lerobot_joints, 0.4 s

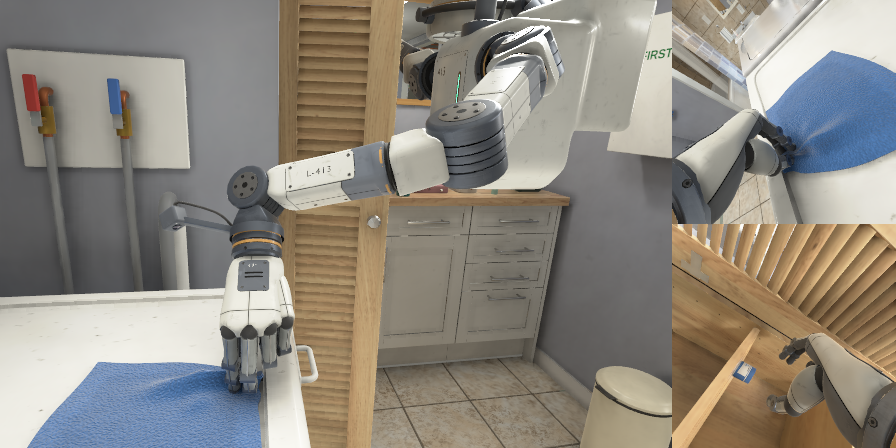R joints -19 121 -48 114 72 69 -75, 398 -346 1170, 99 -3 -12, 3 100 -1, 59, tips 15 10 124, 24 84 126, 6 83 125, -10 40 66, -22 39 59. L joints 56 43 -74 70 36 -92 118, 486 368 956, -1 1 -100, -5 -100 -1, 1, tips 13 -35 126, 25 -51 126, 6 -52 126, -9 -40 61, -21 -40 55. Torso joints 739. Camera 471 789 1256, -19 -95 -26, -98 19 4
{"right_j1.pos": -19.2, "right_j2.pos": 120.8, "right_j3.pos": -47.8, "right_j4.pos": 113.8, "right_j5.pos": 72.1, "right_j6.pos": 69.1, "right_j7.pos": -74.6, "right_grip.pos": 61, "right_thumb_x.pos": 15.1, "right_thumb_y.pos": 9.7, "right_thumb_z.pos": 124.1, "right_index_x.pos": 24.1, "right_index_y.pos": 83.5, "right_index_z.pos": 125.5, "right_middle_x.pos": 6.4, "right_middle_y.pos": 83.4, "right_middle_z.pos": 124.9, "right_ring_x.pos": -9.6, "right_ring_y.pos": 40.4, "right_ring_z.pos": 65.7, "right_little_x.pos": -21.6, "right_little_y.pos": 38.8, "right_little_z.pos": 59.4, "left_j1.pos": 56.1, "left_j2.pos": 43.2, "left_j3.pos": -74.4, "left_j4.pos": 70.4, "left_j5.pos": 35.8, "left_j6.pos": -91.7, "left_j7.pos": 117.8, "left_grip.pos": 1, "left_thumb_x.pos": 13.2, "left_thumb_y.pos": -35.5, "left_thumb_z.pos": 125.5, "left_index_x.pos": 25.4, "left_index_y.pos": -51.0, "left_index_z.pos": 125.7, "left_middle_x.pos": 6.2, "left_middle_y.pos": -52.4, "left_middle_z.pos": 125.7, "left_ring_x.pos": -9.5, "left_ring_y.pos": -40.0, "left_ring_z.pos": 60.5, "left_little_x.pos": -20.6, "left_little_y.pos": -39.8, "left_little_z.pos": 54.6, "t1.pos": 738.7}

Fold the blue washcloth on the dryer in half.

{"right_j1.pos": -19.2, "right_j2.pos": 120.8, "right_j3.pos": -47.8, "right_j4.pos": 113.8, "right_j5.pos": 72.1, "right_j6.pos": 69.2, "right_j7.pos": -74.6, "right_grip.pos": 62, "right_thumb_x.pos": 15.2, "right_thumb_y.pos": 9.0, "right_thumb_z.pos": 124.5, "right_index_x.pos": 24.1, "right_index_y.pos": 83.5, "right_index_z.pos": 125.5, "right_middle_x.pos": 6.4, "right_middle_y.pos": 83.5, "right_middle_z.pos": 124.9, "right_ring_x.pos": -9.7, "right_ring_y.pos": 40.4, "right_ring_z.pos": 65.5, "right_little_x.pos": -21.3, "right_little_y.pos": 38.8, "right_little_z.pos": 58.9, "left_j1.pos": 56.4, "left_j2.pos": 44.9, "left_j3.pos": -74.7, "left_j4.pos": 73.8, "left_j5.pos": 35.0, "left_j6.pos": -92.3, "left_j7.pos": 117.0, "left_grip.pos": 0, "left_thumb_x.pos": 16.3, "left_thumb_y.pos": -51.3, "left_thumb_z.pos": 120.7, "left_index_x.pos": 22.9, "left_index_y.pos": -44.3, "left_index_z.pos": 123.4, "left_middle_x.pos": 5.7, "left_middle_y.pos": -46.3, "left_middle_z.pos": 122.6, "left_ring_x.pos": -9.4, "left_ring_y.pos": -41.0, "left_ring_z.pos": 56.7, "left_little_x.pos": -20.9, "left_little_y.pos": -40.8, "left_little_z.pos": 51.3, "t1.pos": 738.7}
